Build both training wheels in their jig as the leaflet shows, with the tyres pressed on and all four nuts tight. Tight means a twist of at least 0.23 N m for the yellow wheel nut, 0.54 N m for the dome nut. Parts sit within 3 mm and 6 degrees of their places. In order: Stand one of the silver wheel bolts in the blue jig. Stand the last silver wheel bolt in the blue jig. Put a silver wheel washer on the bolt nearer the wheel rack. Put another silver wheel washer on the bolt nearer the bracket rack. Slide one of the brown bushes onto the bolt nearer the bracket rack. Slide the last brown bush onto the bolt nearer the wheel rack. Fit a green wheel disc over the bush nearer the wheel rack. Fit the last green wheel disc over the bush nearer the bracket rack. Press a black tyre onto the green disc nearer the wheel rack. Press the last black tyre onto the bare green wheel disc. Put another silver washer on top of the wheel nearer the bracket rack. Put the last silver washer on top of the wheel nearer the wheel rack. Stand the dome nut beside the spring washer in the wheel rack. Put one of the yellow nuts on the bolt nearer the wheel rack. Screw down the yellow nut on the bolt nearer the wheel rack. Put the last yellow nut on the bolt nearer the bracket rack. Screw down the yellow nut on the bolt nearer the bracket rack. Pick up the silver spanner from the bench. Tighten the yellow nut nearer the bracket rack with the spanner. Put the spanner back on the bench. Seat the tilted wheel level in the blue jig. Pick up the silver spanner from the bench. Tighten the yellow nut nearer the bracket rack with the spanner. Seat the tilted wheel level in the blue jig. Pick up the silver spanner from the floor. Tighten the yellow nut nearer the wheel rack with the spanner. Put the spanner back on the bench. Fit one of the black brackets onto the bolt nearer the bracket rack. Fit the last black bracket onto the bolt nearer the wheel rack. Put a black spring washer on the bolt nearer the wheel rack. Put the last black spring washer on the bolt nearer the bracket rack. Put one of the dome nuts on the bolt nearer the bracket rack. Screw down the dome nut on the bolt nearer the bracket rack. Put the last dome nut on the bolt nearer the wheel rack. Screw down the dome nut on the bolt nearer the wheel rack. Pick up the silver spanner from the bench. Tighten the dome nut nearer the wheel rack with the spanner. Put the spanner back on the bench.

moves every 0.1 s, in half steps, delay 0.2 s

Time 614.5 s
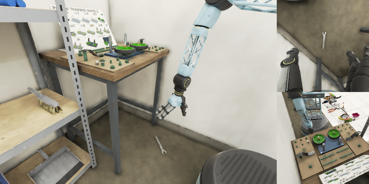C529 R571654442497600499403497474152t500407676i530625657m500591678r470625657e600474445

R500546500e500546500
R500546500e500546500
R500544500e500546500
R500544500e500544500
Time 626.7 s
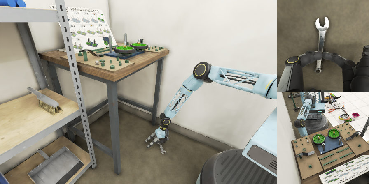C529 R558744458495600498403494476000t500487658i530624657m500507660r470624658e612571451

hold
hold
Rm500502500
hold
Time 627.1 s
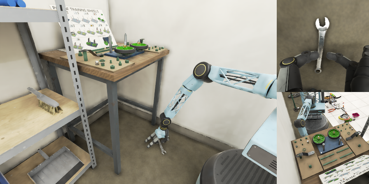C529 R558744458495600498403494476025t500475658i530624657m500523660r470625657e612571451

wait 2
R502504500500502500500
R504510501500506500500e500508500
R508514500500510498500
R508514500500510498500
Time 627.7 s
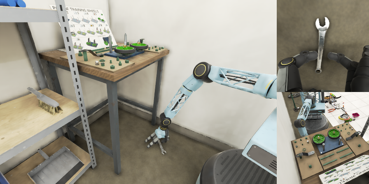C529 R559745458495600498403494477028t500473658i530624657m500524660r470625657e612572451

R506510501500508498500
R502512498
R500510500
R500510500
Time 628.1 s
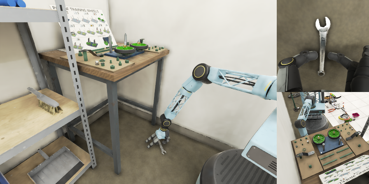C529 R560748458496600499402496483028t500473658i530624657m500524660r470625657e611573451

R500510500
R500510498
R500508500
Re502506498
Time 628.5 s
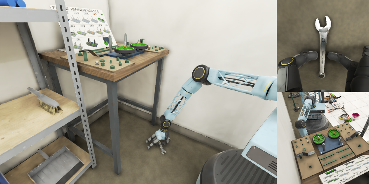C529 R560750458496600499402496483028t500473658i530624657m500524660r470625657e611575450

hold
hold
hold
hold
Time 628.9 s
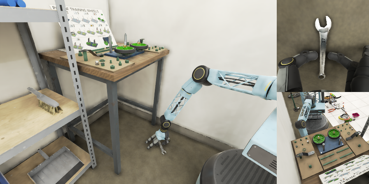C529 R560750458496600499402496483028t500473658i530624657m500524660r470625657e611576450

hold
R500502500t500503500m500498500
Rt500506500m500495500
hold
R498502500m500495500
Rm500495500
Rt500502501m500495500
